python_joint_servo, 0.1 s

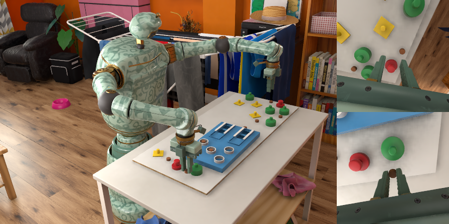R joints 113 45 -106 70 -111 97 -96, 632 -360 52, 0 0 -100, 100 0 0, 17. L joints 115 42 -102 50 134 -109 42, 657 422 105, 0 0 -100, 0 100 0, 33. Torso joints 185. Base. Camera 1222 -1212 786, -55 71 -43, 81 59 -6
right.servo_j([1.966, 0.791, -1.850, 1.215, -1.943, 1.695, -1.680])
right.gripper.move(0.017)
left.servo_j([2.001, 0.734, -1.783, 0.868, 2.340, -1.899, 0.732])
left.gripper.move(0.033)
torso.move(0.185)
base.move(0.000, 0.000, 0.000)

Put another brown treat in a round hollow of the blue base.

right.servo_j([2.008, 0.710, -1.850, 1.160, -1.935, 1.760, -1.686])
right.gripper.move(0.000)
left.servo_j([2.000, 0.732, -1.783, 0.864, 2.340, -1.899, 0.730])
